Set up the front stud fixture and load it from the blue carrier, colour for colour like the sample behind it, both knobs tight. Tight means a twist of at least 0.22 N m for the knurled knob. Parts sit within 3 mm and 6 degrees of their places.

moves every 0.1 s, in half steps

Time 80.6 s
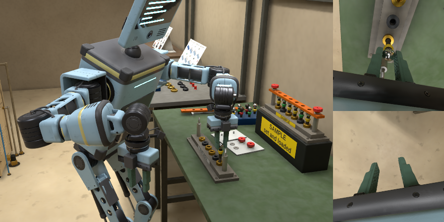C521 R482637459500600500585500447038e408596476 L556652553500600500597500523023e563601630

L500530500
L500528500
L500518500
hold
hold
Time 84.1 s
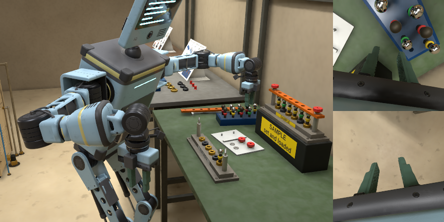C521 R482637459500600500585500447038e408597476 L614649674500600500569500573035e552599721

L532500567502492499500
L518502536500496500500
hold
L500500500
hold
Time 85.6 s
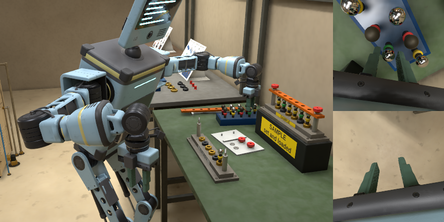C521 R482637459500600500585500447038e408597476 L617659681500600500567500574025e551601722

hold
hold
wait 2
L500470500
L500438500
L500412500
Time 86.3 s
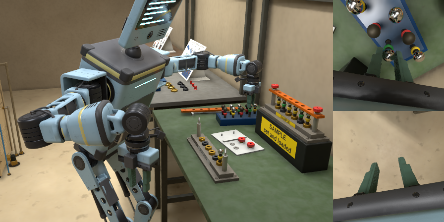C521 R482637459500600500585500447038e408597476 L617653681500600500567500574023e551600722

L498406496
L490408478500502500500e509476490
L480424459500506500500e511478486
L466460432500510500500e511486486
L453496412500512500500e514496483
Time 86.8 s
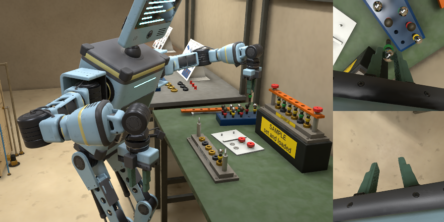C521 R482638459500600500585500447038e408596476 L613633673500600500570500572023e553595720

L449510402500514500500
L449510402500516500500
L449512402500516500500
L448512401498514501500
L448510401499514503500e528498455
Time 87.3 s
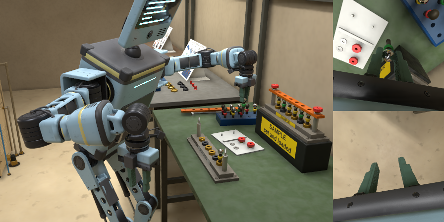C521 R482637459500600500585500447038e408596476 L600635649501600500578499562023e559596712

L449510402501514502500e530496448
L449510402500516500500e531500441
L449512404500516500500e530502434
L449512404500514500500e529502431
L450508402498514501500e526502421
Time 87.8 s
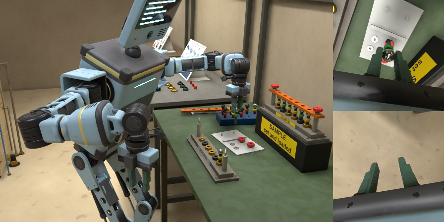C521 R482637459500600500585500447038e408597476 L584639620500600501587499550023e567596694

L449510402498514501500e523504418
L449510402498514501500e519502413
L449512402500514500500e514504408
L450510402499516498500e509502406
L448512401500516500500e503504403
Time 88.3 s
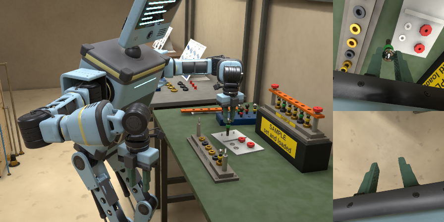C521 R482638459500600500585500447038e408597476 L570642593500600501593500537023e572597670

L449510402500514500500e497502403
L449510402498514501500e490502402
L453510407497514499500
L458508420499512498500
L466508438500510500500
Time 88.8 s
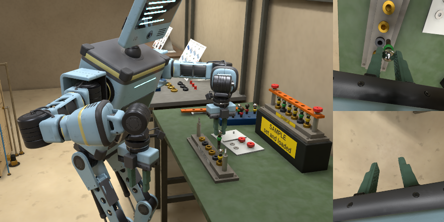C521 R482638459500600500585500447038e408596476 L556645568500600501597500525023e569598645

L480502465
hold
hold
hold
L500500500
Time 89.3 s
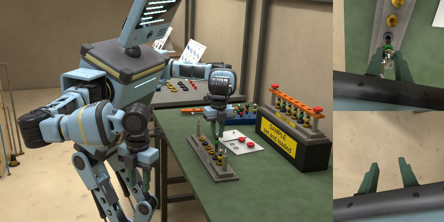C521 R482637459500600500585500447038e408596476 L554645564500600500597500523023e567598640

hold
L500506500
L501518502
L499526503
L499524503
L500522500
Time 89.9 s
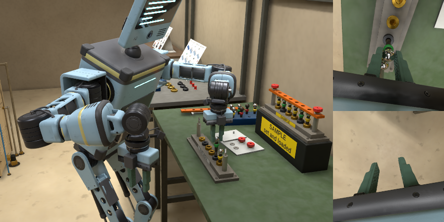C521 R482638459500600500585500447038e408596476 L554650564500600500597500523023e567601641

L500522500
L500526500
L500528500
L500524500e501506502
hold
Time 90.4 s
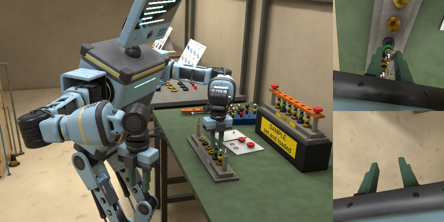C521 R482638459500600500585500447038e408597476 L554656564500600500597500523023e567604641

hold
hold
hold
L500500500500500500512
hold
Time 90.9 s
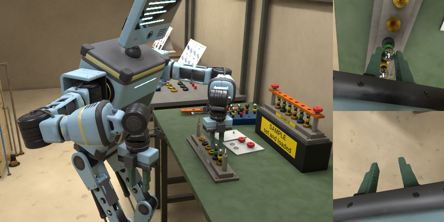C521 R482637459500600500585500447038e408597476 L554657564500600500597500523033e567604641

hold
hold
L500484500
L500456500
L511448519500496500500
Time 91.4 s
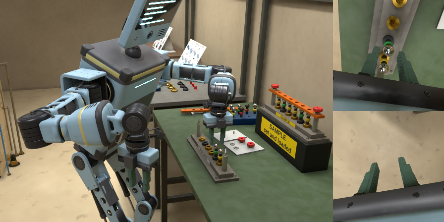C521 R482638459500600500585500447038e408597476 L554651564500600500597500523035e567602641

L530462554500490500500
L545480583500486500500
L553492595500484500500e518494595
L553500595501484502500e511496600
L553502595501484502500e505498596
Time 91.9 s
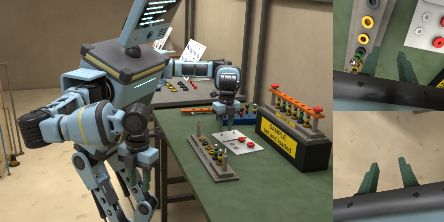C521 R482637459500600500585500447038e408597476 L567647587500600500593500536035e572599662

L551502596502484499500
L551502596502484499500
L553500595500484500500
L553502595500484500500
L553502597500482500500
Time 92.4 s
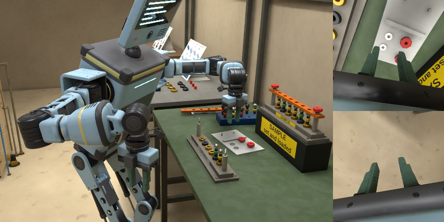C521 R482637459500600500585500447038e408597476 L581648613500600500587500550035e569600687

L553502595501482502500e476494574
L554502594502484499500e474492570
L554502594502484499500e472494565
L553504595500484500500
L553498595500482500500
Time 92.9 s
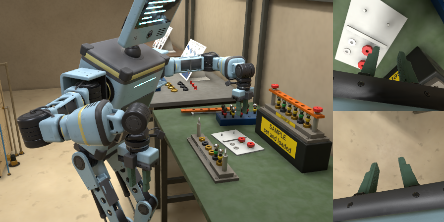C521 R482637459500600500585500447038e408596476 L596648639500600499578500563035e562599707

L551504598502482499500
L553502595502484499500
L552502593500484500500
L554500594500484500500
L555500596500484500500
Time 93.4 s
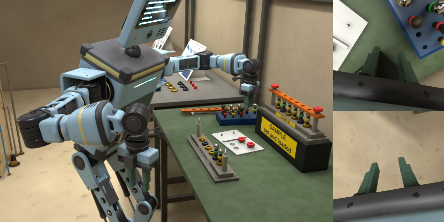C521 R482637459500600500585500447038e408596476 L611649664500600500567501574035e555600717

L553502597502482499500
L553502595502482499500e489492514
L552502593502484499500
L549500586500486500500
L539500570500488500500
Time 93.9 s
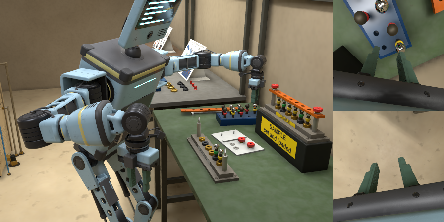C521 R482637459500600500585500447038e408597476 L624649687499600500556501583035e553599720

L526500545501492497500
L513500520
hold
hold
hold
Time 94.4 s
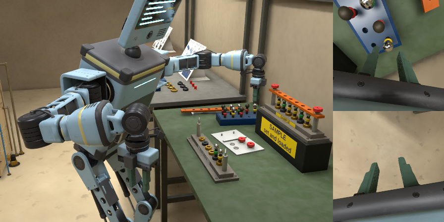C521 R482637459500600500585500447038e408597476 L627649693500600500553500585035e554599719

L502522499
L502542499
L500548500
L500540500
L500524500
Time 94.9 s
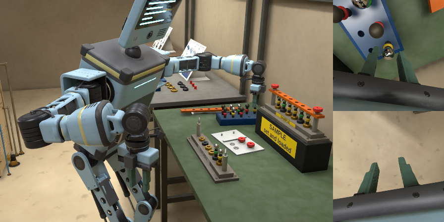C521 R482637459500600500585500447038e408597476 L628659693500600500553500585035e554602719

L500508500
hold
L500500500500500500465
hold
hold
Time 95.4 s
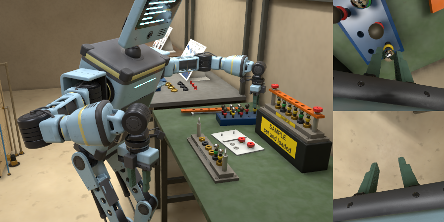C521 R482637459500600500585500447038e408597476 L628659693500600500553500585023e554602719

hold
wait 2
L500472500
L500440500
L500416500
L498406496e506472493
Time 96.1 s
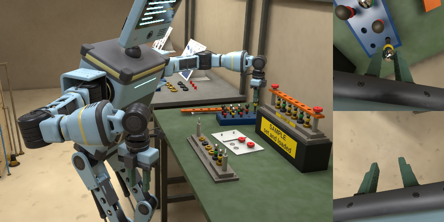C521 R482637459500600500585500447038e408597476 L628651693500600500553500585023e554599719

L490408482501502502500e502466495
L478422464501506502500e501474497
L462458438500512500500
L449486418500516500500
L442506412500516500500
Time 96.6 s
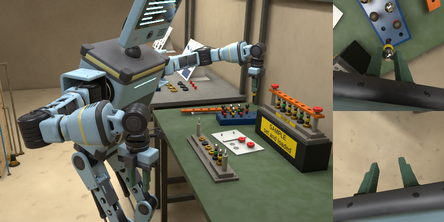C521 R482637459500600500585500447038e408597476 L620633681500600501560499580023e554595719

L442510408498516501500
L442512408498518501500
L442512408499518503500
L441512406499518503500e516498478
L442512408498518501500e520496471
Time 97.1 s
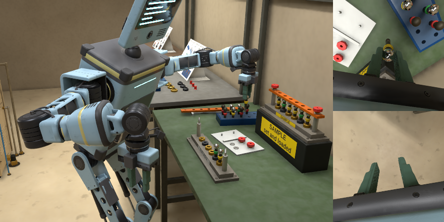C521 R482637459500600500585500447038e408596476 L604636656500600501572500570023e556596716

L442510408500518500500e521498469
L442512408500518500500
L443508409498516501500
L444510411499516503500
L443510409500518500500
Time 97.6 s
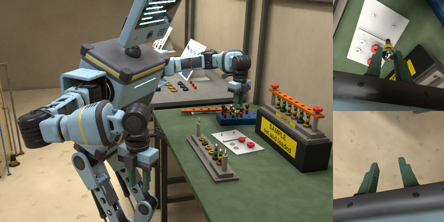C521 R482637459500600500585500447038e408596476 L588639632500600500582500557023e563596704

L445510409500518500500e528498435
L443510409498518501500e526496430
L443508409498518501500
L443510409500516500500
L445510410500516500500
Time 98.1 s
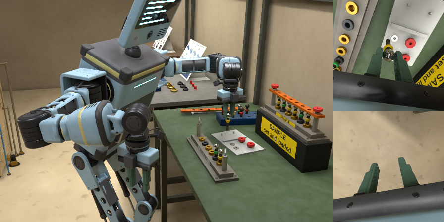C521 R482637459500600500585500447038e408596476 L572641607500600501590500543023e570597684

L444510411500518500500
L443510409498518501500e507498407
L443510409498516501500
L444508413500516500500
L454506424500514500500
